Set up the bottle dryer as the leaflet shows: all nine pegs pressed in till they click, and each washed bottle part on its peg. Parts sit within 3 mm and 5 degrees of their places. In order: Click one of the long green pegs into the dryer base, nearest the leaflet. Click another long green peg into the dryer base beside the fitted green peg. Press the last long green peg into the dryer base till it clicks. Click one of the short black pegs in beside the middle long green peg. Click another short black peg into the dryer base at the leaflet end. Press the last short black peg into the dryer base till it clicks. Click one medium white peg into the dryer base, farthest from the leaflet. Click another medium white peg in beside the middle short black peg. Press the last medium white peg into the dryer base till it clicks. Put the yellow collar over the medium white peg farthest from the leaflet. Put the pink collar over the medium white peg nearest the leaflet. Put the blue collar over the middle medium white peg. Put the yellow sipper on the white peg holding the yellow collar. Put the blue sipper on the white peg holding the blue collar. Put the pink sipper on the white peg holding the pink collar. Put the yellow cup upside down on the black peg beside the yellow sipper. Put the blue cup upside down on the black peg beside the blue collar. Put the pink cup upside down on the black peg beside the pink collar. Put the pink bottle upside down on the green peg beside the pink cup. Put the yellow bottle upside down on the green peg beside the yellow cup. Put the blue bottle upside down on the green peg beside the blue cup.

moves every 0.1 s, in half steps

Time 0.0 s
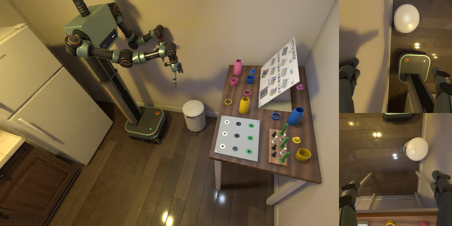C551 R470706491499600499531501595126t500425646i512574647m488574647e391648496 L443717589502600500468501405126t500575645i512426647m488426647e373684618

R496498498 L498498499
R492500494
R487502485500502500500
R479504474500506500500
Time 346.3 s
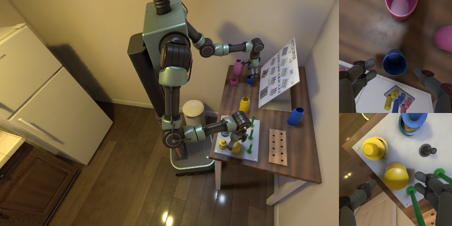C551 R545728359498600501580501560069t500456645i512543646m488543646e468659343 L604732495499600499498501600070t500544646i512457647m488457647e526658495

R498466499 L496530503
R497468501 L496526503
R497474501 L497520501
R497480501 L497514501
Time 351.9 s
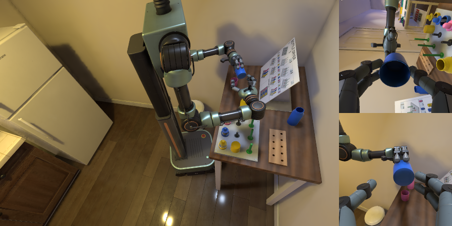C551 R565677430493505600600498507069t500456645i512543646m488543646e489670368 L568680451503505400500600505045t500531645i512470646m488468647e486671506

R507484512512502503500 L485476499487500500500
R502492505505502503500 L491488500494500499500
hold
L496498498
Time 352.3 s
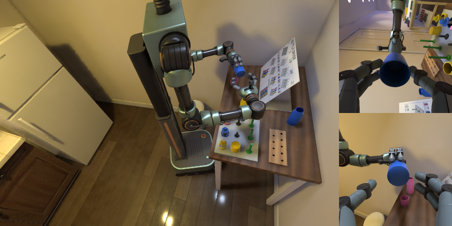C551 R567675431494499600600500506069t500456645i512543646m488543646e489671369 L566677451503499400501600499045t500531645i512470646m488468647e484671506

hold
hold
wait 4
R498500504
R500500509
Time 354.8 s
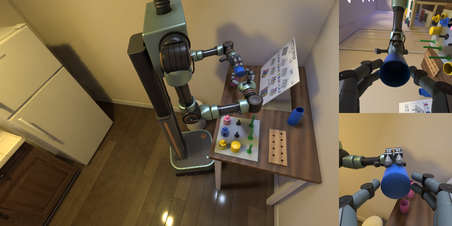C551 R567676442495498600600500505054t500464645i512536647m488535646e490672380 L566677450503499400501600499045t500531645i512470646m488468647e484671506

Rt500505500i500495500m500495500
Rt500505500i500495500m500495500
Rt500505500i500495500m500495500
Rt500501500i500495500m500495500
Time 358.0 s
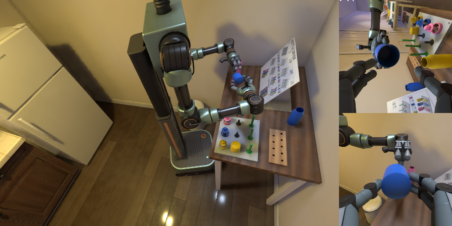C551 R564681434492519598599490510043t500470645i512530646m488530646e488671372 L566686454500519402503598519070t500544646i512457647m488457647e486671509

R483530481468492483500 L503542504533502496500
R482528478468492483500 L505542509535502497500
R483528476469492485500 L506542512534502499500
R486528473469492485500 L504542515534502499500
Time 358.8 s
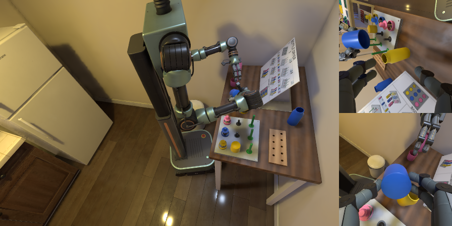C551 R558697421490566575592477532043t500470645i512530646m488530646e484671370 L569707462499566425506575566070t500544646i512457647m488457647e489671503

R490526455468492489500 L504530529533500500500
R492526452468490489500 L507528532533498500500
R493524450468490489500 L507526537533498500500
R491522449467492491500 L506524538533498500500
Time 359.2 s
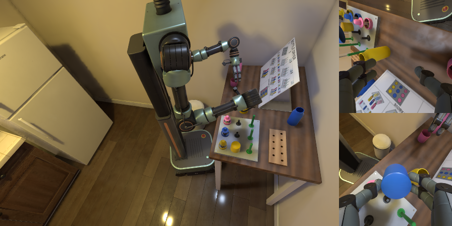C551 R556704410492582556588479543043t500470645i512530646m488530646e483671369 L571714470499582443505557582070t500544646i512457647m488457647e491671500

R491520449467492491500 L505520540533498500500
R490520446465492490500 L503518544535496501500
R492520443466492492500 L505514545535496501500
R493518441466492492500 L506510547533496500500
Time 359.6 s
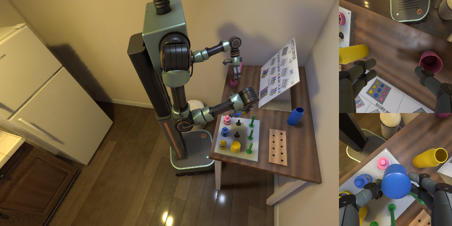C551 R555709397495594534584486553043t500470645i512530646m488530646e480670369 L572718480500594466503534594070t500544646i512457647m488457647e492671496

R492514438466494492500 L506508547532496502500
R491510436465494494500 L506506547534494503500
R489510439465494494500 L504502546534494503500
R492518447467494495500 L501502543530494501500
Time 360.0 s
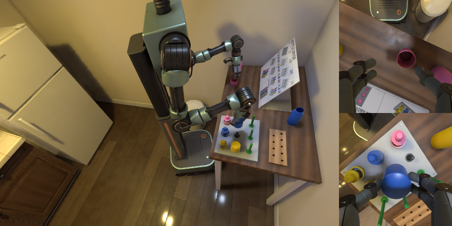C551 R553713383498600509581496559043t500470645i512530646m488530646e477670368 L574719491499599489498511599070t500544646i512457647m488457647e495670493

R494534466479496497500 L500512533524496501500
R497546483 L499522524515498501500
R499544493 L498526513
R499532497 L498524504
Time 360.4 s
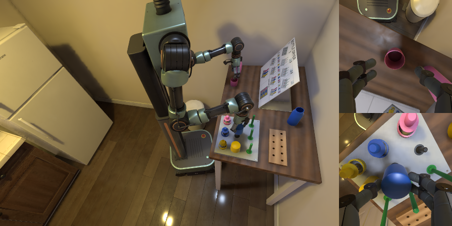C551 R553722379499600503580499560043t500470645i512530646m488530646e474670370 L574724496498600498497502600070t500544646i512457647m488457647e495670492

R498516499 L497514501
hold
R497498501
hold
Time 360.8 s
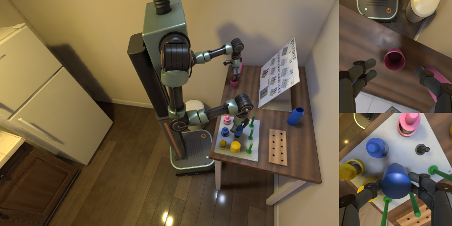C551 R553723379499600503580499560043t500470645i512530646m488530646e474670370 L574726496498600498497502600070t500544646i512457647m488457647e495670493

hold
R497502501
R496508503
R494510504
R494508504
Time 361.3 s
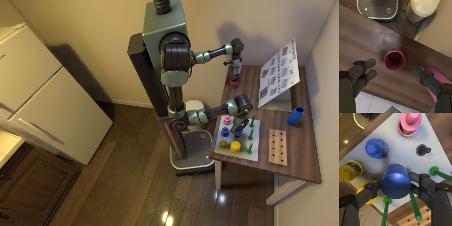C551 R553725380499600503580499560043t500470645i512530646m488530646e474670370 L574726496498600498497502600070t500544646i512457647m488457647e495670493

R496508503
R497510501
R497510501
R496510500
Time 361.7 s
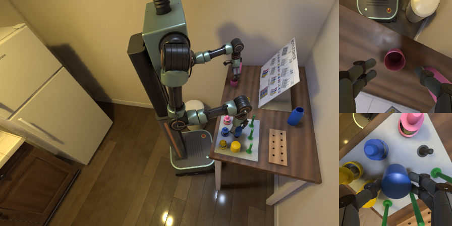C551 R552727380499600503580499560043t500470645i512530646m488530646e473670371 L574726496498600498497502600070t500544646i512457647m488457647e495670493

R497508501
R498508499
R497510501
R497510501
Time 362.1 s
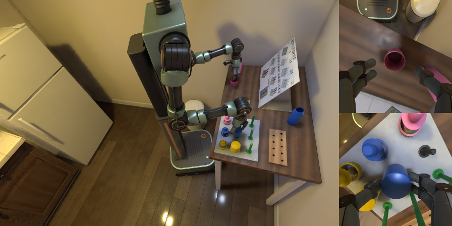C551 R552730380499600503580499560043t500470645i512530646m488530646e473670372 L574726496498600498497502600070t500544646i512457647m488457647e495670493

R497510501
R500508500
R497508501
R497510501
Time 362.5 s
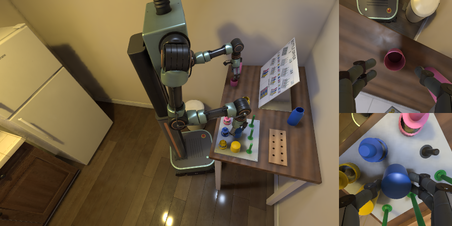C551 R552732380499600503580499560043t500470645i512530646m488530646e473670372 L574726496498600498497502600070t500544646i512457647m488457647e495670493

R497510501
R500508500
hold
R497500501
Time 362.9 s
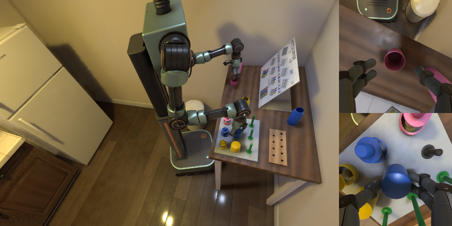C551 R552734380499600503580499560043t500470645i512530646m488530646e473670372 L574726496498600498497502600070t500544646i512457647m488457647e495670493

hold
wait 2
R498500499
R501502498
R501502498
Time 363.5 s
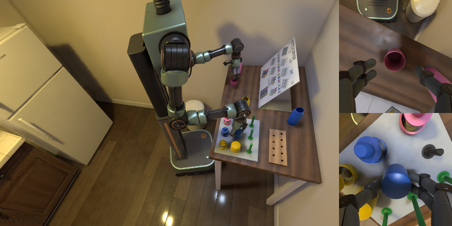C551 R553735380499600503580499560043t500470645i512530646m488530646e473670372 L574726496498600498497502600070t500544646i512457647m488457647e495670493

hold
R498500499
R498502499
hold
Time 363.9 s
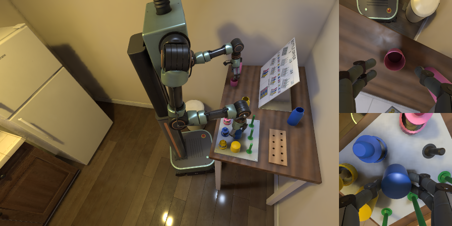C551 R552735380499600503580499560043t500470645i512530646m488530646e473670372 L574726496498600498497502600070t500544646i512457647m488457647e495670493

R500502500
hold
R499502502
hold
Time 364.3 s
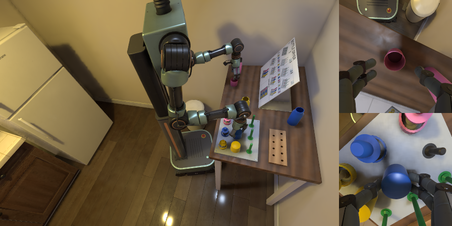C551 R553736380499600503580499560043t500470645i512530646m488530646e474670372 L574726496498600498497502600070t500544646i512457647m488457647e495670493

R497502501
hold
R498498499
hold
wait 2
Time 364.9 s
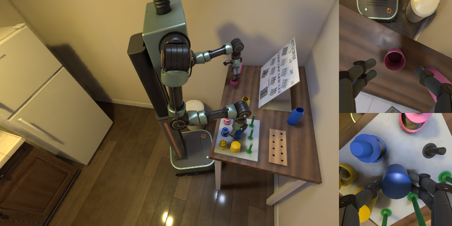C551 R553736380499600503580499560043t500470645i512530647m488530646e474670372 L574726496498600498497502600070t500544646i512457647m488457647e495670493

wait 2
Rt500510498i500491498m500492499
Rt500504499i500497499m500497499
Rt500499500i500501500m500501500
Rt500498500i500502500m500502500
Rt500497500i500503500m500503500
Rt500496500i500504500m500504500
Rt500489500i500511500m500511500
Ri500509500
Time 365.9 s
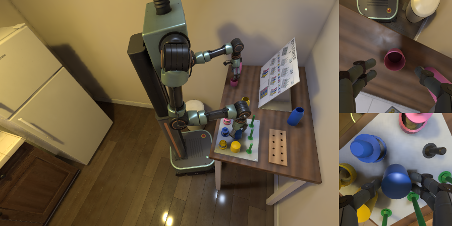C551 R553736380499600503580499560055t500463645i512536647m488536646e474670372 L574726496498600498497502600070t500544646i512457647m488457647e495670493

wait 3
Ri500501500
hold
hold
R497494501 L498502499
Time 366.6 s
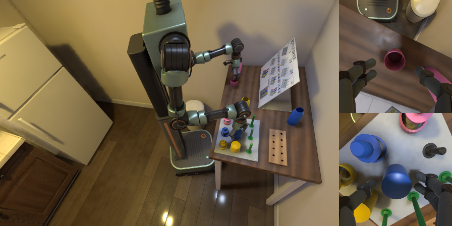C551 R553736380499600503580499560069t500456645i512543646m488543646e474670372 L574726496498600498497502600070t500544646i512457647m488457647e495670493

R497488501 L498508499
R499482502 L500514500
R499476502 L500518500501502498500
R499468502 L500524500
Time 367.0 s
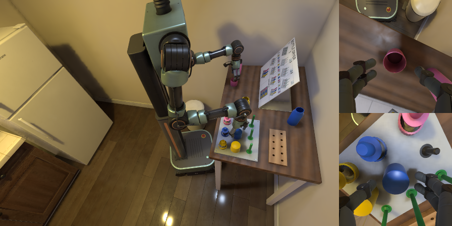C551 R553732380499600503580499560069t500456645i512543646m488543646e473670372 L574729495499600499498501600070t500544646i512457647m488457647e495670493

R498464499 L498530499
R498464499 L498530499502500501500
R498466499 L498528499
R497468501 L497526501
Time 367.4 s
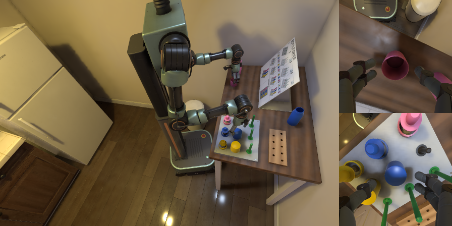C551 R553724380499600503580499560069t500456645i512543646m488543646e474670371 L574736495498600499498501600070t500544646i512457647m488457647e495670493

R497472501 L499522502
R497480501 L499516502
R499484502 L497512501
hold
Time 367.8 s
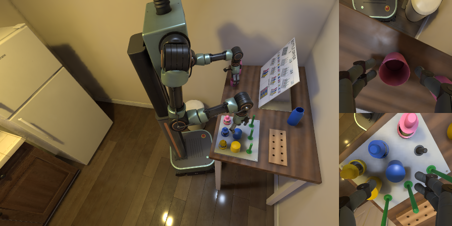C551 R553720380499600503580499560069t500456645i512543646m488543646e474670370 L574740495498600499498501600070t500544646i512457647m488457647e496670493

hold
hold
Lt500495500i500505500m500505500
R498498499
Lt500495500i500505500m500505500
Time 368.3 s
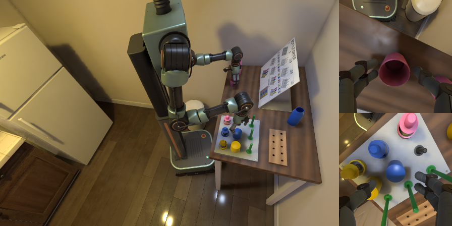C551 R553720380499600503580499560069t500456645i512543646m488543646e474670370 L574740495498600499498501600062t500540646i512461647m488461647e496670493

Lt500495500i500505500m500505500
Lt500495500i500505500m500505500
Lt500495500i500505500m500505500
Lt500495500i500505500m500505500
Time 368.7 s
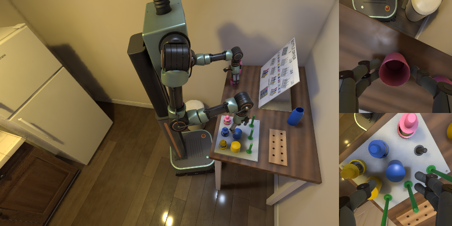C551 R553720380499600503580499560069t500456645i512543646m488543646e474670370 L574740495498600499498501600053t500535646i512466647m488466647e496670493

Lt500495500i500505500m500505500
Lt500495500i500505500m500505500
Lt500500499i500501500m500500499
Lt500494498i500503499m500504499
Lt500489497i500507498m500508498
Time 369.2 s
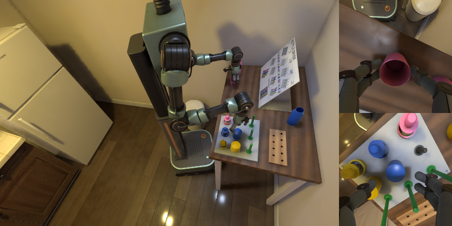C551 R553720380499600503580499560069t500456645i512543646m488543646e474670370 L574740495498600499498501600048t500533645i512469647m488468647e496670493

Lt500485497i500510498m500511498
Lm500511498
Li500510498m500512498
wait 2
R497486501 L497486501
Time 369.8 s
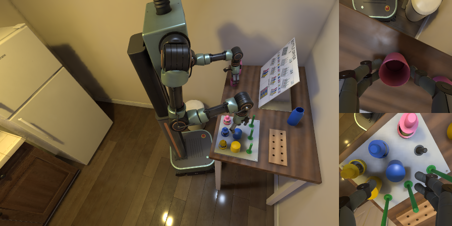C551 R553720380499600503580499560069t500456645i512543646m488543646e474670370 L574740495498600499498501600045t500531645i512469646m488468647e496670493

R498476504 L497472501
R500474513504502500500 L496456498
R500476527513504502500 L496446494498500499500
R502480541522504504500 L497446483489502499500
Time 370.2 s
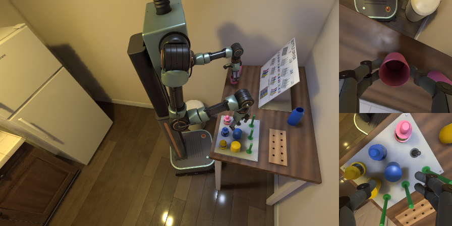C551 R553715383499600507581497559069t500456645i512543646m488543646e475670370 L574731495499600499498501600045t500531645i512469646m488468647e494670492

R503482553530506506500 L496454471480502499500
R505482558535506506500 L496466458472502498500
R505482558535506506500 L496478449466502497500
R503482557532508507500 L494482448465502499500
